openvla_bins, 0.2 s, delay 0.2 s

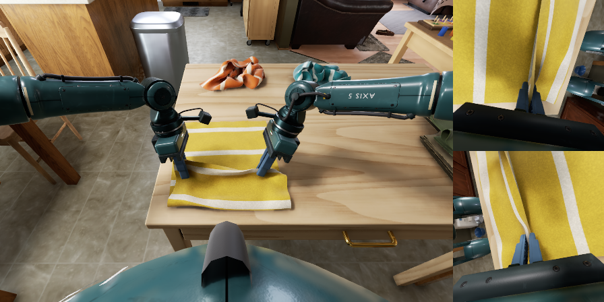R 91 49 563, -34 79 51, 0 -55 84, 5. L -107 55 558, 17 83 53, 0 54 -84, 3. Base. Head 0 48. Camera 1281, 0 -67 -74

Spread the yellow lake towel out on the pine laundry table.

128 124 134 130 128 128 16 127 125 134 129 128 128 0 128 128 128 128 128
